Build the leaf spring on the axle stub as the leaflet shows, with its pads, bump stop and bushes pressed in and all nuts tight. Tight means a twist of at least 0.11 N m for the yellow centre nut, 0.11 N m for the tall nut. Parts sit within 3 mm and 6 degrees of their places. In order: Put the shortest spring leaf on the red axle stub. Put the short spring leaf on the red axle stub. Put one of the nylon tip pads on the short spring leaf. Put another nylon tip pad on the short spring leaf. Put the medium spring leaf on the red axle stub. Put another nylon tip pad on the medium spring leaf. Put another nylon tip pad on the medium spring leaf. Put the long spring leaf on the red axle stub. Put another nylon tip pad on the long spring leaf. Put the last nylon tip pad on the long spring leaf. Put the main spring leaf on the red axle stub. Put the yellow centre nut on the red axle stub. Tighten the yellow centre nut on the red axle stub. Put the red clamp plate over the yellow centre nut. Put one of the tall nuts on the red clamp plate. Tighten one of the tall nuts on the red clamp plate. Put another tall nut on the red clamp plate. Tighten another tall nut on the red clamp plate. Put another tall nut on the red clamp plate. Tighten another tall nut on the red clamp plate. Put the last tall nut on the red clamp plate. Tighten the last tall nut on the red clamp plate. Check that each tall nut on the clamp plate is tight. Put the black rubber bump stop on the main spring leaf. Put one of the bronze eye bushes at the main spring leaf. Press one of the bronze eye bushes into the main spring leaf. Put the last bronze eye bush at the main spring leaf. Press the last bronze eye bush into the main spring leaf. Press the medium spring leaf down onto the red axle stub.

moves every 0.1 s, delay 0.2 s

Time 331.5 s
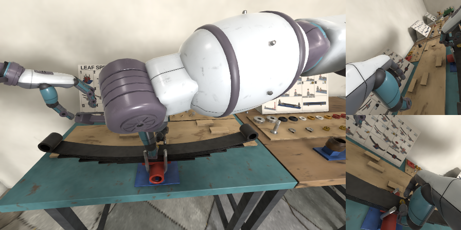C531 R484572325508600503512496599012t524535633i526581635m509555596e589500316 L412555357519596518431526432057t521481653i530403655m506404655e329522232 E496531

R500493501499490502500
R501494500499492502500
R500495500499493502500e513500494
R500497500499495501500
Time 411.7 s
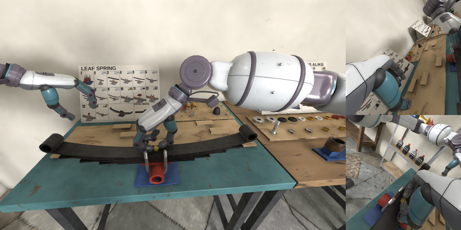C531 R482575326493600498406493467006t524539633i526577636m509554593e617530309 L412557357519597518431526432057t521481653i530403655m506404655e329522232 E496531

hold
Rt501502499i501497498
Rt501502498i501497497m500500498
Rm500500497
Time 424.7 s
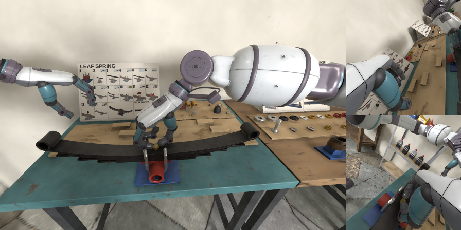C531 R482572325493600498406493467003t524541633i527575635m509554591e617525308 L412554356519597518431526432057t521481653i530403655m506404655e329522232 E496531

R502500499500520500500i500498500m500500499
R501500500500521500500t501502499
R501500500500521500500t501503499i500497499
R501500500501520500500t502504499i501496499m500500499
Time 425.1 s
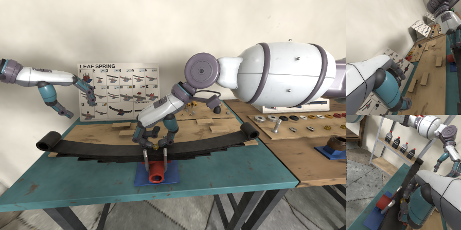C531 R482572325493600499401493489002t523542633i527574635m509554589e621521305 L412554356519596518431526432057t521481653i530403655m506404655e329522232 E496531

R501500499501520500500t501504499e505481491
R500500499501516501500m500500499
Rt501506498i500495498m500500499
R500501499500502500500i501494497m500500498
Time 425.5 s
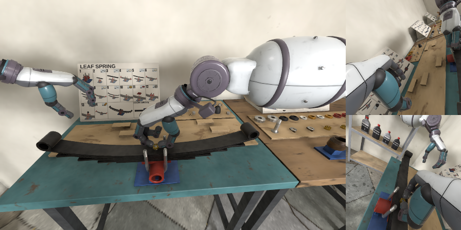C531 R483572325494600501403494522001t524542633i527574635m509554588e624513301 L412555356519596518431526432057t521481653i530403655m506404655e329522232 E496531

Rt502507497
Rt502508497i501493497
Rt501504499i500496499
Rt499500500i499500500m500500501
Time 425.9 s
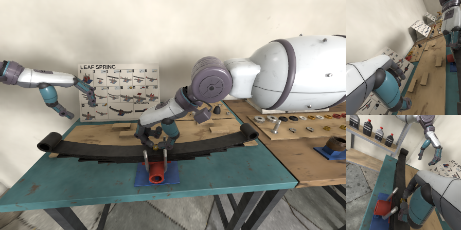C531 R483572325493600501404493526001t524542633i527574635m509555586e624513300 L412555356519597518431526432057t521481653i530403655m506404655e329522232 E496531

Rt500499500i500501500
R499502500
Rt500498500i500502500
Rt500498500i500502500
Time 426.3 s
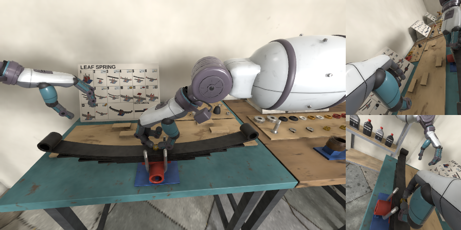C531 R483573325493600501404493525002t523542633i527574635m509554587e624513300 L412555356519597518431526432057t521481653i530403655m506404655e329522232 E496531

Rt500498500
R500500500
R500500500500496500500i500501500m500500501
R500500500500488500500m500500503
R500500501500482500500t501500500m500500504
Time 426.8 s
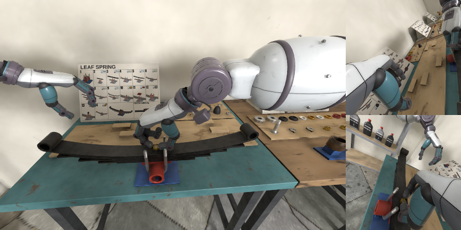C531 R482573325493600501404493525005t523539633i527576635m509555587e624513301 L412555356519597518431526432057t521481653i530403655m506404655e329522232 E496531

R499500501500480500500m500500504e494514508
R499501501500479500500
R499500500500479500500m499500502
R499500500499480500500e488512511
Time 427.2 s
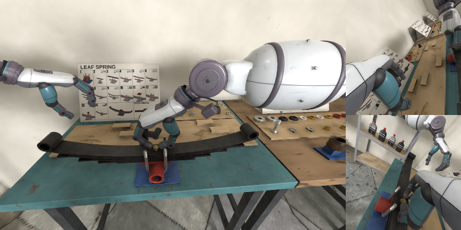C531 R482572325493600500400493503006t524539633i527577635m509554591e623517303 L412554356519597518431526432057t521481653i530403655m506404655e329522232 E496531

R499500499499480500500
R499500500500484500500
R499501500
hold
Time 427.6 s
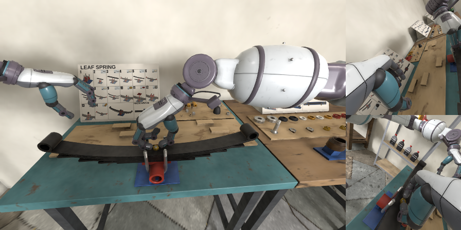C531 R482573325493600498404493474006t524539633i527577636m508554593e618524307 L412555357519596519431526432057t521481653i530403655m506404655e329522232 E496531

hold
hold
Rt500503500i500496500
Rt500505500i500495500
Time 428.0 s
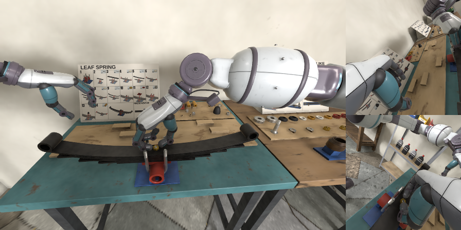C531 R482573325493600498406493467006t524539633i527577636m508554593e617526309 L412555356519597518431526432057t521481653i530403655m506404655e329522232 E496531

Ri501495500
Rt500499500i500499499
Rt500502498i500496497m500500499
Ri500497498m500500497
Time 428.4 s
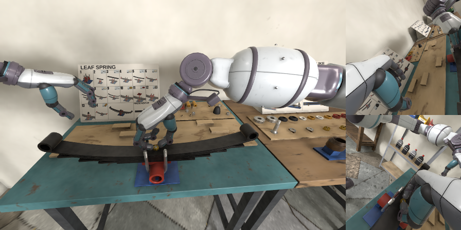C531 R482573325493600498406493467003t524541634i527574636m508554593e617526309 L412555357519597518431526432057t521481653i530403655m506404655e329522232 E496531

Rt501504499i501496499
Rt501505499m500500497
R500501500500504500500t501505498i501495498
R501502500499512500500t501506498m501500498
R501502500500518500500
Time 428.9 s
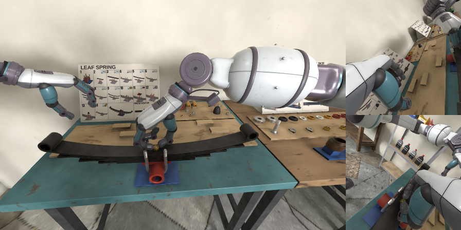C531 R482573325493600498406493467003t524541633i527574635m508554590e617526309 L412555357519597518431526432057t521481653i530403655m506404655e329522232 E496531

R501502499500520500500e511483489 Le500500499
R501502499500520500500t501507497i501493497m500500498
R501501499500521500500
R500501499500521500500t501508497i501492497m500500498
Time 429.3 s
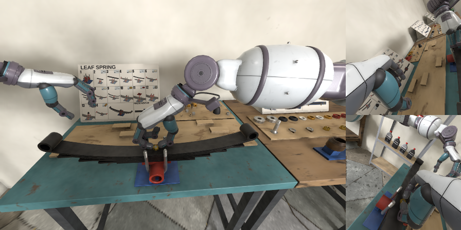C531 R482573325493600499401493489003t524541633i527574635m509554588e621521305 L412555356519596518431526432057t521481653i530403655m506404655e329522232 E496531

R501501498501520500500
R501501498501516500500t501510496i502491496m500500499e503484493
Le499503499
R500502499
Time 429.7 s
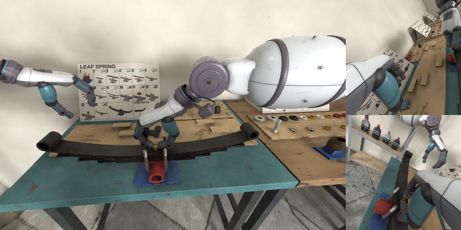C531 R482572325493600501402493518002t524541633i527574636m509554586e623513301 L412554356519596518431526432057t521481653i530403655m506404655e329521232 E496531

Rt502511495i502489495m500500498
R500502499500500500500
Rt501506497i501494497m500500499
Rt499500500i500499500m500500501
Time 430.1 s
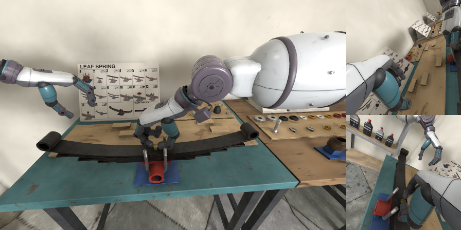C531 R482572325493600502404493525002t524541633i527574636m509554585e624511300 L412554356519596518431526432057t521481653i530403655m506404655e329522232 E496531

Rt500499500i500501500
hold
Rt501498500i500502500m500500501
Ri500502500
Rt500498500
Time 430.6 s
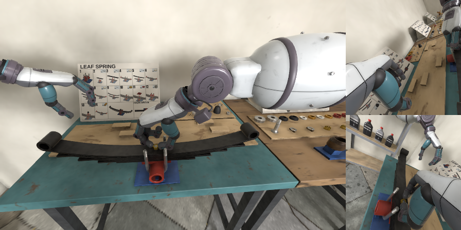C531 R483572325493600502404493525004t524540633i527575636m509555585e624511300 L412554356519596518431526432057t521481653i530403655m506404655e329522232 E496531

hold
R499500500500496500500t499500500i500501500m500500503
R499499500500488500500t500501500i499501500m500500505
R499499501500482500500m500500506e495512507
R500500501500480500500
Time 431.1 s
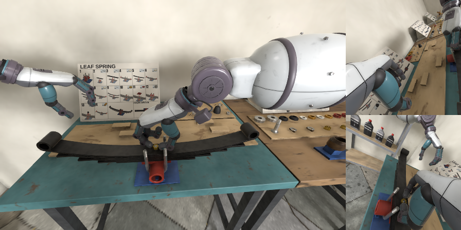C531 R482572325493600502403493523006t524538633i527576636m509554586e624512300 L412554356519596518431526432057t521481653i530403655m506404655e329522232 E496531

R500500501500479500500
R499501500499479500500m499500501
R499501500499480500500e487514512
R499501500499480500500m500500501
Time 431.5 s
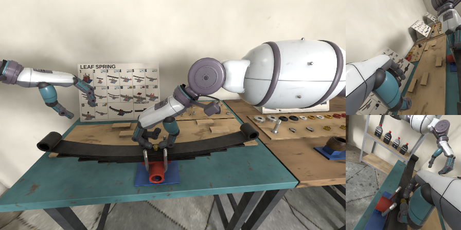C531 R482572325493600500400493496006t524539633i526577636m509554592e622518304 L412555356519597518431526432057t521481653i530403655m506404655e329522232 E496531

R499500501500485500500
R499500500500492499500
hold
hold
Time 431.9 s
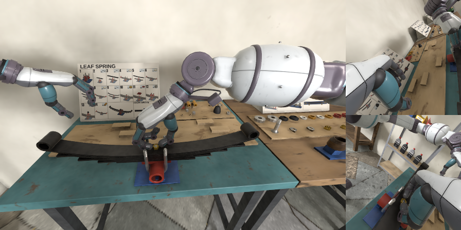C531 R482572325493600498405492469006t524539633i526577636m509554593e618524308 L412554356519597518431526432057t521481653i530403655m506404655e329522232 E496531

hold
Rt500503500i500496500
Rt500505500i501494500
Rt501500500
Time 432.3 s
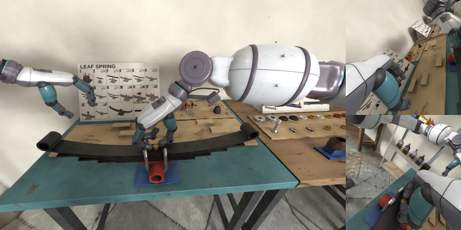C531 R482572325494600498406493467006t524539633i526577636m509554593e617524309 L412554356519597518431526432057t521481653i530403655m506404655e329522232 E496531

Rt500500499i500499499
Rt501503498i501497497m500500499
Rt500504498m500500497
Ri500497499
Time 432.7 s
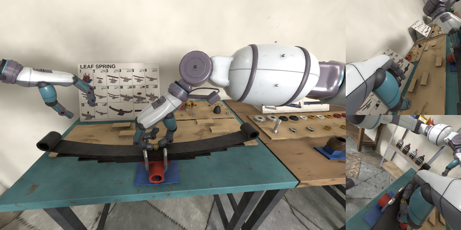C531 R482572325494600498406493467003t524540633i527574636m509554593e617524309 L412554356519596518431526432057t521481653i530403655m506404655e329522232 E496531

Rt500504499m500500497
R500500501500505500500
R501501501500512500500m500500498e510491492
R501501501500518500500m500500498
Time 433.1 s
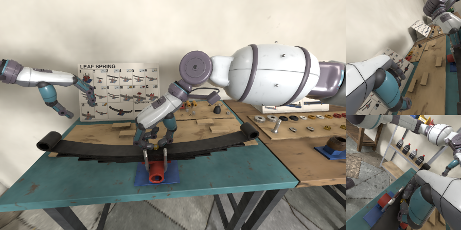C531 R482572325494600498406493468002t524541633i527573635m509554589e617524309 L412554356519597518431526432057t521481653i530403655m506404655e329522232 E496531

R501501500500520500500
R501501500500520501500t501504498i501497499e511484488
R501501500500520501500t501505498i501496499m500500499
R501501499501520500500i501495498
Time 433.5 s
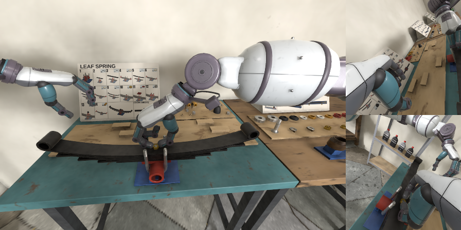C531 R482572325494600499400494493002t524541633i527573635m509554587e620519305 L412554356519596518431526432057t521481653i530403655m506404655e329522232 E496531

R501501499501521500500t501506498m500500499
R500501499500516500500i501494497
R500501499500508500500t502507497i501493497e501491497
Rt502508497
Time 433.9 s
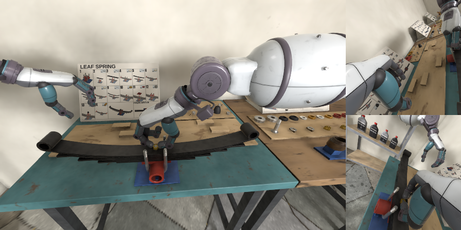C531 R482572325493600501403493522001t523542633i527573636m509554586e623512301 L412554356519596518431526432057t521481653i530403655m506404655e329522232 E496531

Ri501492497m500500499
hold
Rt502504498i501496498
Rt500500499i500500499m500500501
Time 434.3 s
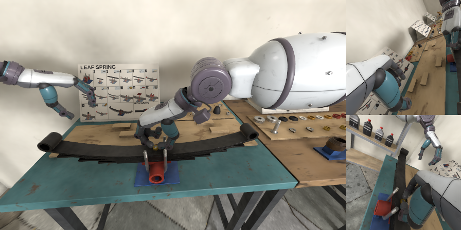C531 R482573325493600501404493526001t523542633i527573636m509554586e624510300 L412555356519597518431526432057t521481653i530403655m506404655e329522232 E496531

R500502500t500499500i500501500
R500501500i500501500
Rt500498500i500502500
Rt500498500i500502500
Rt500498500i500502500
Rt501499500i500502500m500500503
R500500500500496500500m500500505
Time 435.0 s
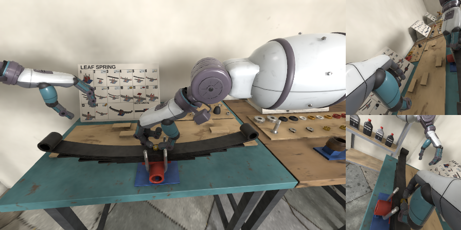C531 R482573325493600501404493525005t523540633i527575635m509554586e624510300 L412555356519597518431526432057t521481653i530403655m506404655e329522232 E496531

R500500500500488500500t501500501m500500505
R499500500500482500500
R499500500500480500500m500500502
R499500501500479500500e492516510
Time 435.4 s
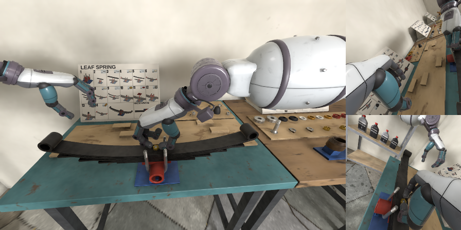C531 R482573325493600501401493514006t524539633i527577635m509554591e623512301 L412555356519596518431526432057t521481653i530403655m506404655e329522232 E496531

R499500501499479500500
R499500500499480500500
R499501500499480500500
R499501501500484500500e488509510
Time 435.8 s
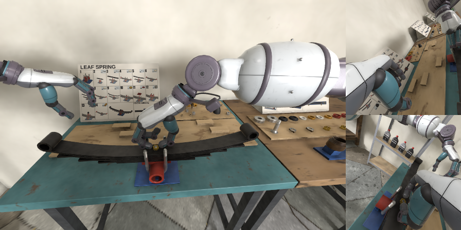C531 R482573325493600499402493484006t524539634i527577635m509554593e621519305 L412555356519597518431526432057t521481653i530403655m506404655e329522232 E496531

hold
hold
hold
Rt500501499
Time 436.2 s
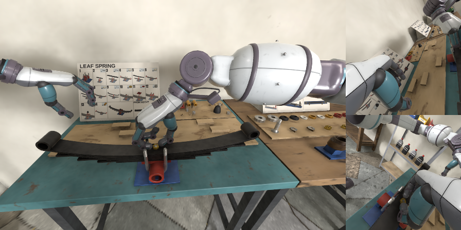C531 R482572325493600498406493467006t524539634i527577635m509554593e617523308 L412554356519597518431526432057t521481653i530403655m506404655e329522232 E496531

Rt500504499i500497500
Rt500505500i500495500
Rt500499500i500495500
Rt500502499i500498499
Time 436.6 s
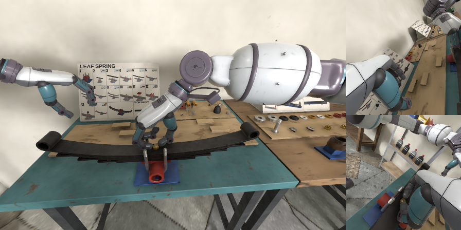C531 R482572325493600498406493467004t524540633i527576635m509554593e617522308 L412554356519597518431526432057t521481653i530403655m506404655e329522232 E496531

Rt500503498i501497498m500500498
Rt500505498i501497498m500500497
hold
Rm500500498
R500500500500504500500
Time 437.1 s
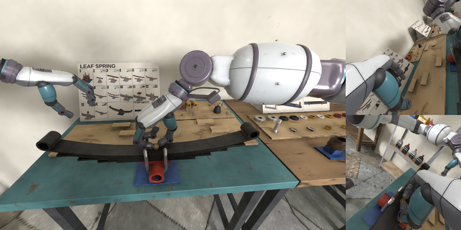C531 R482572325493600498406493467003t524541633i527574635m509554591e617522308 L412554356519597518431526432057t521481653i530403655m506404655e329522232 E496531

R500500499500512500500
R501500499500518500500
R501501499500520500500m500500499e511482488
R501501499500520500500
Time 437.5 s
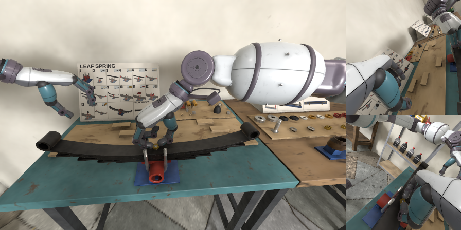C531 R482572325493600498403493475003t524541633i527574635m509554589e618521307 L412554356519597518431526432057t521481653i530403655m506404655e329522232 E496531

R500501499500520500500t502504499i500497499
R500501499500520500500i500496499
R500501499501520500500m500500499
R500501499501516500500e504483492
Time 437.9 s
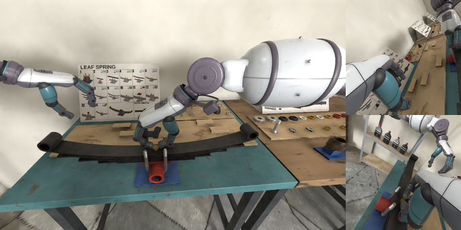C531 R482573326493600500400493504002t523541633i527574635m509554588e622515303 L412555356519597518431526432057t521481653i530403655m506404655e329522232 E496531

Rt502505498
R500501499500502500500t502507498i501495498m500500499
hold
hold
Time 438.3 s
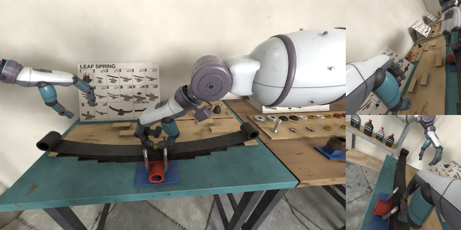C531 R483572325493600501403493525002t523541633i527573635m509554587e623508300 L412554356519597518431526432057t521481653i530403655m506404655e329522232 E496531

Rt501504499i500497499
Rt500499500i500499500
Ri500501500
Rt500498500m500500501
Ri500502500
Rt500498500i500502500
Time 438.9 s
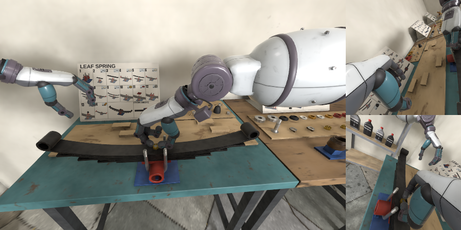C531 R483572325493600501403493525002t523541633i527573635m509554587e623508299 L412554356519597518431526432057t521481653i530403655m506404655e329522232 E496531

hold
Ri499502500m500500501
R499500500500497500500t501500500m500500503
R499500499500490500500i500501500m500500504
R499499499500484500500
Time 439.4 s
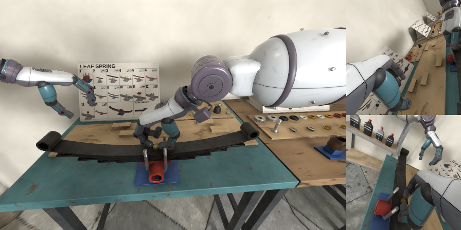C531 R483572325493600501403493525005t523539633i527576635m509554588e623508299 L412554356519597518431526432057t521481653i530403655m506404655e329522232 E496531

R500499500500482501500m499500502e496514507
R500500501500482500500
R499500500500482500500m500500501
R499502500499483500500
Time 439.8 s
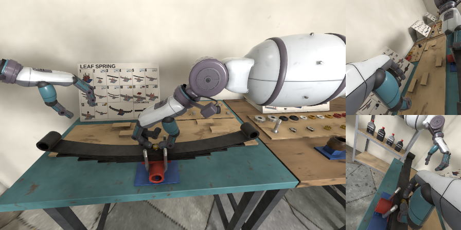C531 R482572325493600500400493506006t524539633i527577635m509554592e623513302 L412555356519597518431526432057t521481653i530403655m506404655e329522232 E496531

R499500501499483500500
R499500500500482500500e489511510 Le500500499
R499500499500482500500
R499500499500487499500
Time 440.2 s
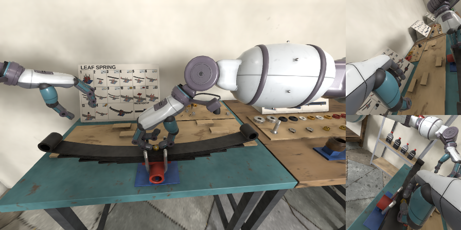C531 R482573325493600498402493480006t524539633i527577635m509554592e620521306 L412555356519597518431526432057t521481653i530403655m506404655e329522232 E496531

R500500500499494499500
hold
R500500500500500500500
hold
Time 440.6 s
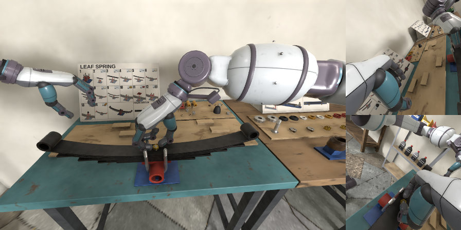C531 R482572324493600497408493462006t524539633i527577635m509554592e616523309 L412554356519597518431526432057t521481653i530403655m506404655e329521232 E496531

Rt500503500i500497500
Rt500505500i500495500
Rt500500501
Rt500499500i501495500
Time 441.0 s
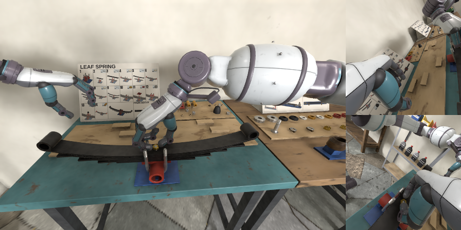C531 R482572324493600497408493462005t524539633i527576635m509554592e616523309 L412554356519597518431526432057t521481653i530403655m506404655e329521232 E496531

Rt501503498i501496498
Rt501511495i502491495m500500497
Rt502518492i503486491m500499496
Rt502519491i503484490
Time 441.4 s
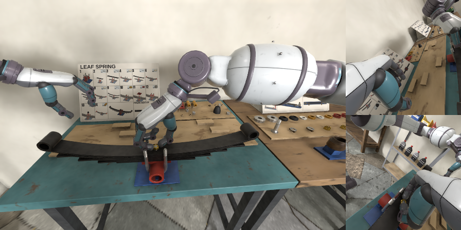C531 R482572324493600497408493462003t524539634i527573636m509554592e616523309 L412554356519597518431526432057t521481653i530403655m506404655e329521232 E496531

Rt502519491i503483490m500500496
Rm500500496
R500501499500504500500m500500496
R501501499500511500500i502482489m500500496
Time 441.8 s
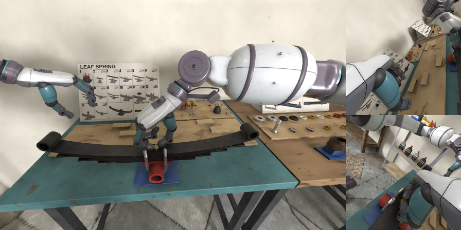C531 R482572325493600497408493462002t525541633i527573636m509554588e616523309 L412554356519597518431526432057t521481653i530403655m506404655e329521232 E496531

R501501499500517500500e511487490
R501502499500519500500m500500496 Le499504500
R501501499500519500500
R501501499500519500500
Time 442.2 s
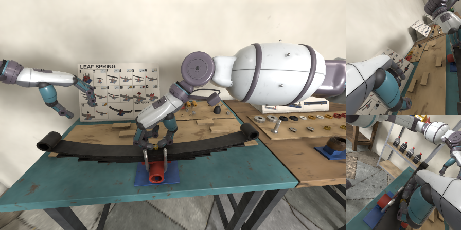C531 R482572325493600498403493476001t526542633i527573636m509554583e618521307 L412555356519597518431526432057t521481653i530403655m506404655e329521232 E496531

R501501499500519500500m500501498
R501501499501519501500e505479489
R501501499501520501500
R500500498500520500500
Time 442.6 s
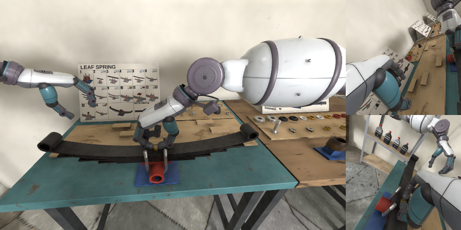C531 R482573325494600499400494503001t526542633i527573636m509554580e622515303 L412555356519596518431526432057t521481653i530403655m506404655e329523232 E496531

R500500498500515500500
hold
hold
R500500498500501500500
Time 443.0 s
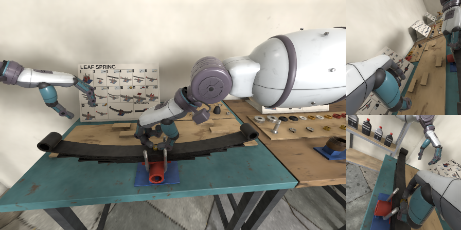C531 R482573325493600501404493529001t525542633i527573636m509555579e623506299 L412555356519596518431526432057t521481653i530403655m506404655e329522232 E496531

hold
hold
hold
Rt500509496i502490495
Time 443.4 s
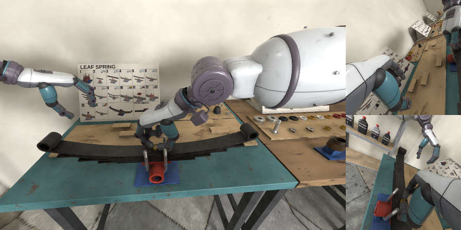C531 R483572325493600502405493531001t525542633i527573636m509555579e623506299 L412555356519597518431526432057t521481653i530403655m506404655e329522232 E496531

Rt500499500i500499500
Ri500501500
hold
Rt500498500i500502500
Rt500498500i500502500
Rt500497500i499503500
hold
Ri500501500
